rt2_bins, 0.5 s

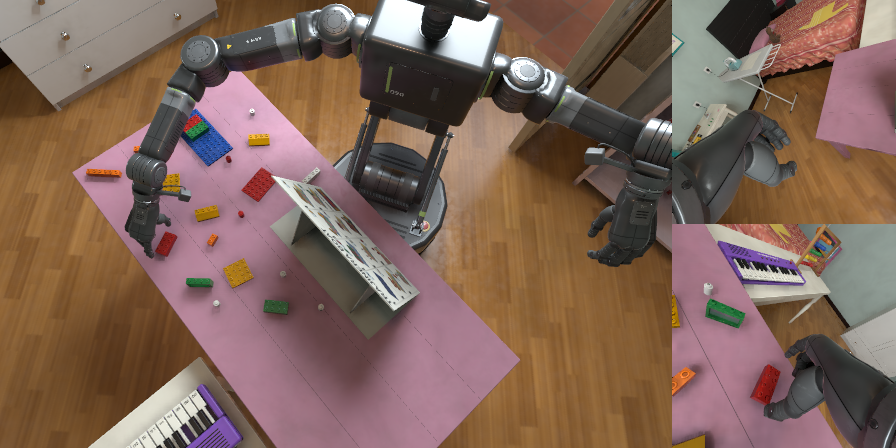R 597 -523 61, 0 0 -100, 100 0 0, 55, tips 15 -1 124, 15 95 125, 6 44 74, -10 40 66, -22 39 60. L 391 428 408, 0 0 -100, -97 -25 0, 26, tips 15 -26 124, 21 -67 126, 4 -67 125, -12 -68 122, -28 -70 109. Base. Camera 835 32 1223, -35 -10 -93, -33 94 3

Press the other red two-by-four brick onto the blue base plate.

0 126 128 129 128 128 128 108 128 128 128 128 128 128 128 128 128 128 128 128 128 128 128 128 128 128 128 128 128 186 128 128 128 128 128 128 128 128 128 128 128 128 128 128 128 128 128 128
